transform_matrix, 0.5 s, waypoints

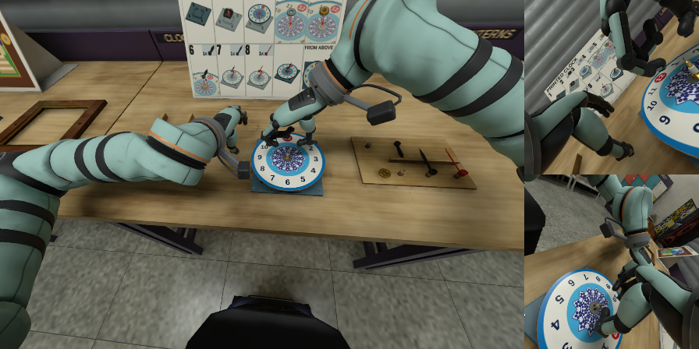R 510 -8 67, 0 0 -100, -9 100 0, 21, tips 13 16 90, 14 63 92, 5 36 62. L 561 102 39, 40 -5 -91, -91 13 -40, 60, tips 13 -3 104, 18 -75 105, 4 -75 105. Base. Camera 272 9 330, 54 8 -84, 10 -99 -4
right matrix: -0.996 -0.086 -0.001 0.510 -0.086 0.996 -0.002 -0.008 0.001 -0.002 -1.000 0.067; gripper: 0.021; thumb: 0.013 0.016 0.090; index: 0.014 0.063 0.092; middle: 0.005 0.036 0.062
left matrix: -0.140 -0.905 0.401 0.561 -0.990 0.129 -0.055 0.102 -0.002 -0.405 -0.914 0.039; gripper: 0.060; thumb: 0.013 -0.003 0.104; index: 0.018 -0.075 0.105; middle: 0.004 -0.075 0.105
base: 0.000 0.000 0.000

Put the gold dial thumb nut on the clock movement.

right matrix: -0.888 -0.460 -0.003 0.498 -0.460 0.888 -0.004 -0.200 0.005 -0.003 -1.000 0.062; thumb: 0.014 0.016 0.091
left matrix: -0.140 -0.905 0.401 0.561 -0.990 0.129 -0.054 0.101 -0.002 -0.405 -0.914 0.039; index: 0.018 -0.076 0.105; middle: 0.004 -0.074 0.105
